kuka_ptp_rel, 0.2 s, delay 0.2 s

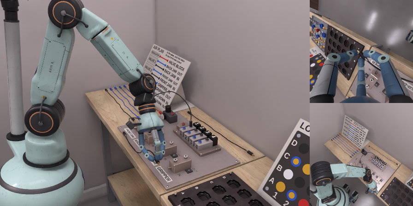R joints 32 5 132 -54 40 -59, 222 -322 136, -20 -57 -80, 26 76 -60, 16, tips 0 -19 146, 13 7 148, -13 7 148. Torso joints 255. Camera -279 -1015 755, 53 73 -44, 81 -59 -2

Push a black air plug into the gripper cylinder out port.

PTP_REL {A1 1.83, A2 0.71, A3 -4.49, A4 10.87, A5 0.74, A6 -12.60}
GRIP(0.4)
